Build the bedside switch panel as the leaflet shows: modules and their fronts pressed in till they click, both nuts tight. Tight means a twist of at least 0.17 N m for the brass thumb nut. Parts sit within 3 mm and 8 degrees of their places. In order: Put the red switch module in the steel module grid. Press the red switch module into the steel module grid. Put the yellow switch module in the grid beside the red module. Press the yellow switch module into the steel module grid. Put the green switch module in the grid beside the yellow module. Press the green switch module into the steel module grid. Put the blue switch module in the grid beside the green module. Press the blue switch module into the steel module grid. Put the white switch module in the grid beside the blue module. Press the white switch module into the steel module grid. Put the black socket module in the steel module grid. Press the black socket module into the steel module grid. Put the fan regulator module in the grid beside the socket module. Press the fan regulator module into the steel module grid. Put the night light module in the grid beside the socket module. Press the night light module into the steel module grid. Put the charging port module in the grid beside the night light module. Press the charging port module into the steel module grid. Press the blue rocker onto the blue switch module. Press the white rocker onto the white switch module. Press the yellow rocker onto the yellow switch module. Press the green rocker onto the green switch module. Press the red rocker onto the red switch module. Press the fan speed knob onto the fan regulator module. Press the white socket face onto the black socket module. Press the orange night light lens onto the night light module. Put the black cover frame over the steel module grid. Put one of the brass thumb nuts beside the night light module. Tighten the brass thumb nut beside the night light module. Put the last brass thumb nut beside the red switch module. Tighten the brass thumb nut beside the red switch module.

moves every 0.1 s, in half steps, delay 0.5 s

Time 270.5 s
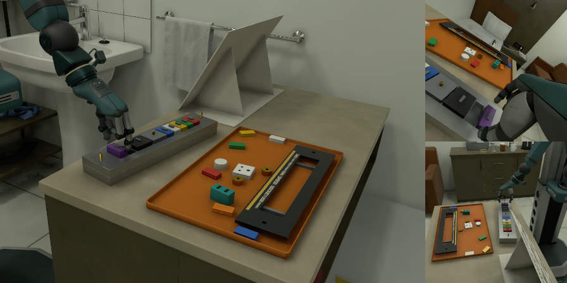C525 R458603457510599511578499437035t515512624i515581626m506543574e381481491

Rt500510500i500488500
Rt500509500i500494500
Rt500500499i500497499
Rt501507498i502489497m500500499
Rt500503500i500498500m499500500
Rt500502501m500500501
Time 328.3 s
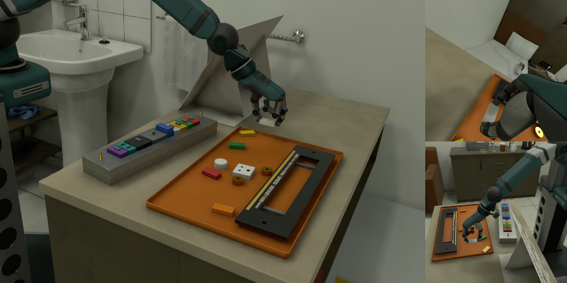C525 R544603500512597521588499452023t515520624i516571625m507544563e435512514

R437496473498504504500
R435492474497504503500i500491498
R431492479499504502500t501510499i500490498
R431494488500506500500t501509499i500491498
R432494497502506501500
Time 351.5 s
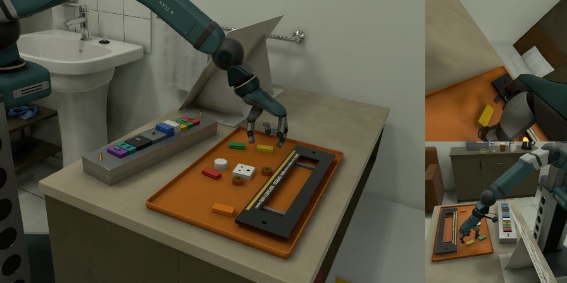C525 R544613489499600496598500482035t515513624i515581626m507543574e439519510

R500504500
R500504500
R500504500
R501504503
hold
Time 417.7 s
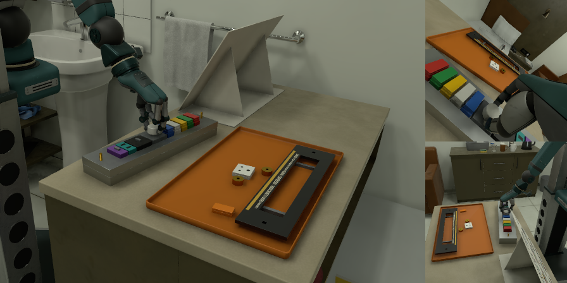C525 R474604479504600505582499443012t515529624i515566625m507545563e400482517

R501504498
hold
R500500500
hold
hold
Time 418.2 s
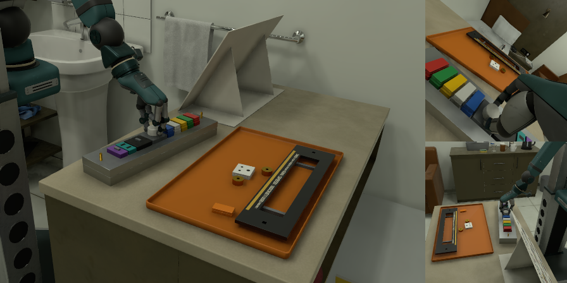C525 R474605479504600505582499443012t515529624i515566625m507545563e400483517

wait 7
R497502501
R498502499
R500502500
R500504500
hold
R500506500
hold
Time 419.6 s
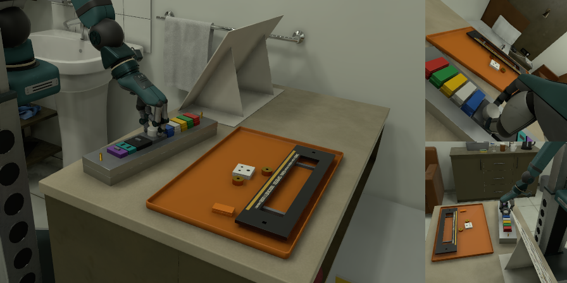C525 R474605479504600504582499443012t515529624i515566625m507545563e400483517

hold
hold
hold
R500500500
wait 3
Rt501512497i502488497
Rt501504499i501496499
Rt500499500i500501500
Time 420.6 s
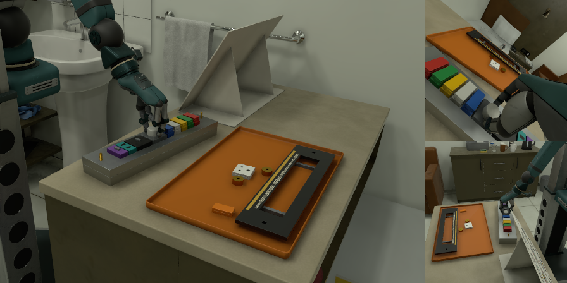C525 R474605479504600505582499443012t516529624i515566625m507545563e400483517

Rt500497500i500503500
Rt500497500i500503500
hold
Rt500497500i500501500m500499502
Rt500497500i500501500m500499506
hold
R500502500m500500506
R500500500m500500505
R501490498m500500504
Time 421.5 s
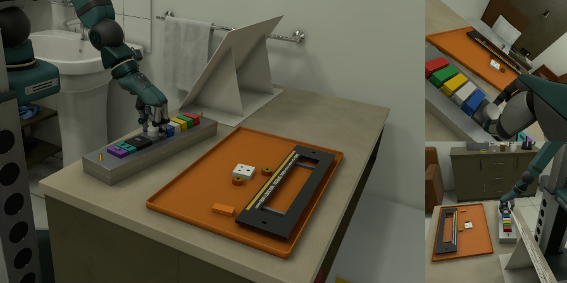C525 R474605479504600504582499443017t515525624i515570625m507545563e400483517

R501480498
R501478498m500500502
R501480498
R503488499
hold
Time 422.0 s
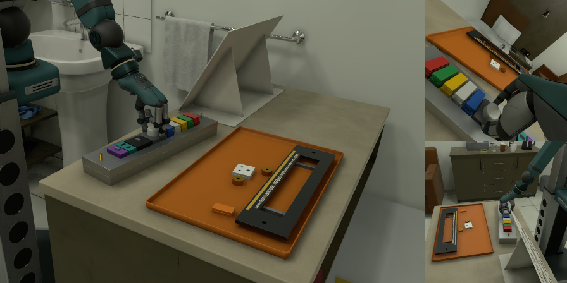C525 R474605479504600504582499443020t515523624i515571625m507543571e401483517

R500500500
hold
Rt500504500i500496500
hold
hold
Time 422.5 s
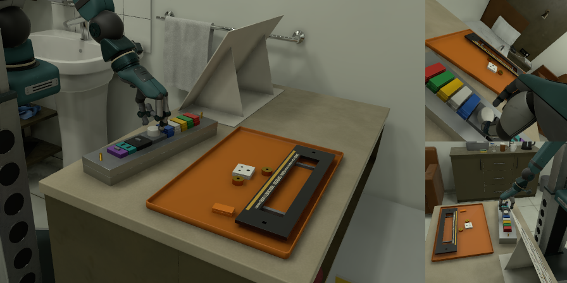C525 R475601478504600504582499443020t515523624i515571625m507543574e398482518

Rt500503500i500497500
Ri500497500
Rt500503500i500496500
Rt500503500i500496500
Rt499503500i500496500
Rt499503500i500496500
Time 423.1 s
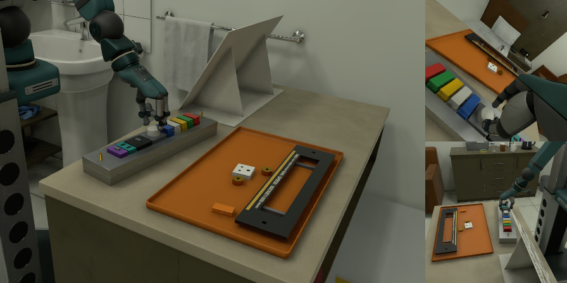C525 R475601478504600504582499443015t515526624i515568625m507543574e397482518

Rt500503500i501496500
Rt500503500i500496500
Rt500503500i500496500
hold
Rt501513496i502488495m500500498
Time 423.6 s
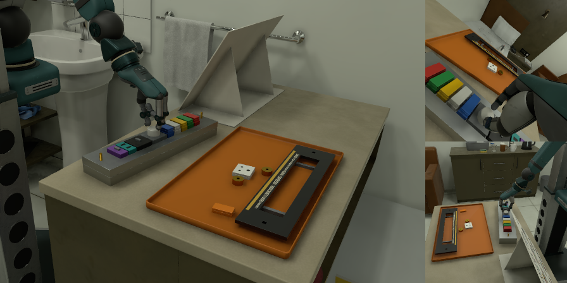C525 R475601478504600504582499443007t515530624i515562625m507543574e398482518

Rt500503500i500499500m499500500
Rt500503499i500496499m500500499
Rt500502499i500497499m500500498
Rt500501500i500499500m500501500
Rt501510497i501491497m500500499
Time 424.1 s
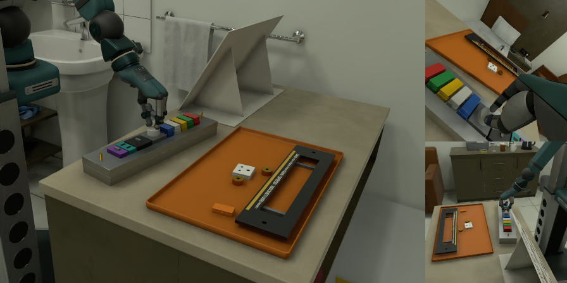C525 R475601478504600504582499443000t515535624i516557625m507543574e398482518

Rt502518493i503483492m500500497
Rt500499500i500501500m500500501
Rt501506499i501494498m499500500
Rt500498501i499501501m500500503
R500502500t501505499i501495499m500500499
R502504501t500497501i499504501m500500502
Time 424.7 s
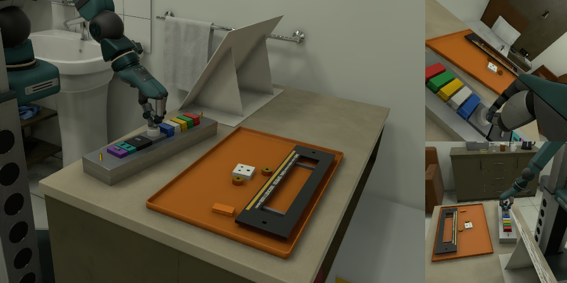C525 R475601478504600504582499443000t515541623i517551624m506544572e398482518

R501504503
R499506502
R499506502
R499508502i499503501
R499510502
R497512501t500497501
R497514501i499504501
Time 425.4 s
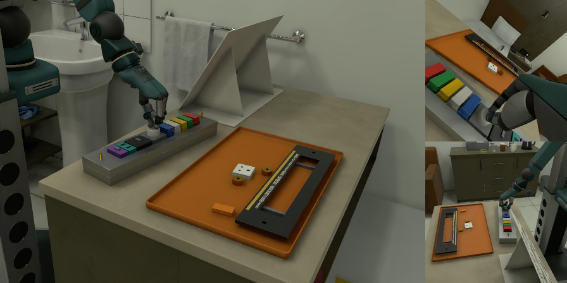C525 R475601478504600504582499443000t515539624i517554625m506543574e398482518

R497516501
R500500500i499505501
Rt501496501
hold
Rt501500500i500499500
hold
Ri501498499
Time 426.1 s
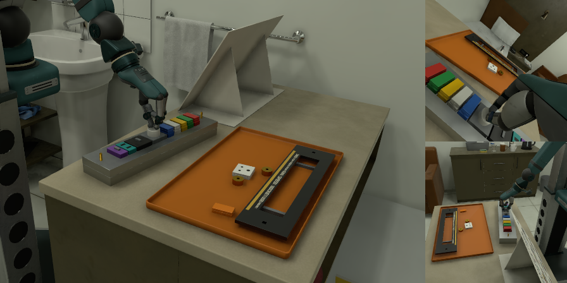C525 R475601478505600504582499443000t515539624i516554625m506543574e398482518

R497500501t499488500i499510499
R497496501t499473499i499525498
R500488500t500474499i499525499
R505480498t500487500i500513500
R515480495500498500500t500498500i500501500
R528486490499496502500i500498501
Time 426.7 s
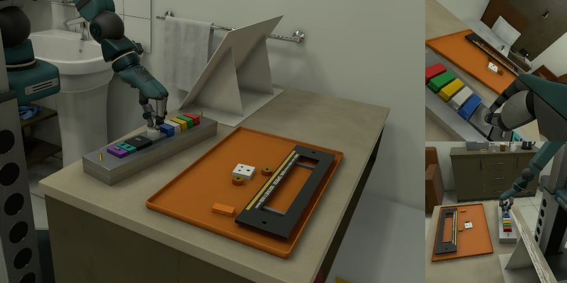C525 R475601479504600505582499443000t516537624i516558626m506544574e398482518

R541494485497494501500t500502500
R551498483497494501500
R556500480497492503500i500499500
R561500478497492503500
R566502478497492503500
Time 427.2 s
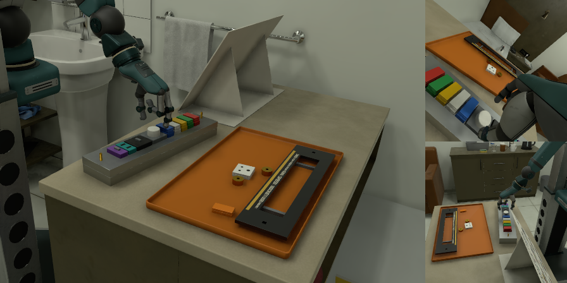C525 R476598478504600504582499443035t515512624i515581625m506544574e396481519

R568504477495490502500
R571504476495490502500
R573506472495490502500
R573510470496492500500
R572514474496492500500
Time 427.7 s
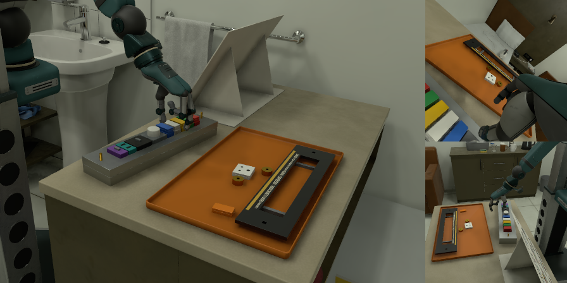C525 R487597474501600502585500448033t515514624i515580626m506544574e405485515

R567520476496492500500
R560524478496492500500
R552526479496492500500
R543526481496494500500
R535522484496496498500
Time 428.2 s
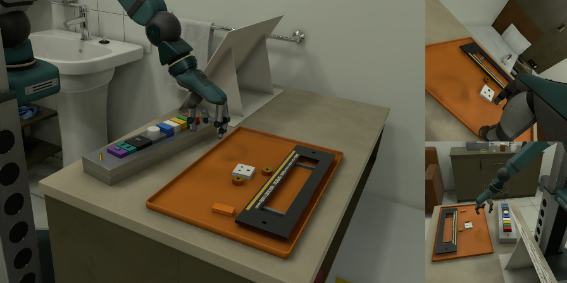C525 R508599466498600498590501456032t515514624i515579626m506544574e418494509

R527516488496496498500
R519512491
R513508495498498499500
R508504497
R503502499
